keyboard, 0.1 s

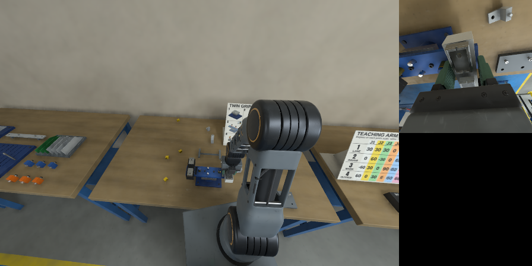R 157 658 352, 0 100 1, 100 0 -6, 48. Base. Head -10 46. Camera 763, 0 72 69, 100 0 0

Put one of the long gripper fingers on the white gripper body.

> r11
